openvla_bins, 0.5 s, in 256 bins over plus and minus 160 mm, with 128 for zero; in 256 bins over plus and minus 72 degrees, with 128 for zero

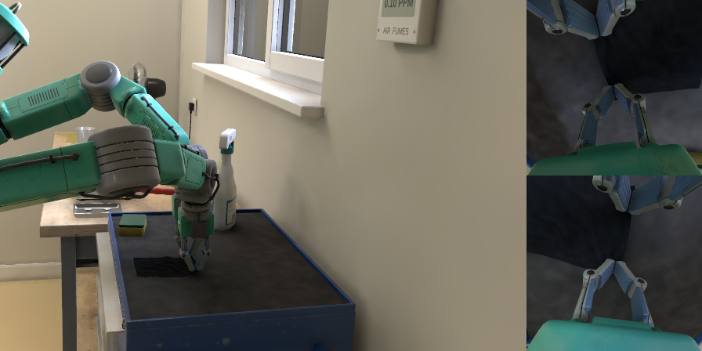R -152 200 1385, -5 93 37, 97 -5 26, 2. L -175 180 1467, 1 99 11, -97 4 -25, 3. Base. Camera 1506, 6 -97 -23

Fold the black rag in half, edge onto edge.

98 100 115 132 130 116 0 98 100 115 131 130 116 0 128 128 128
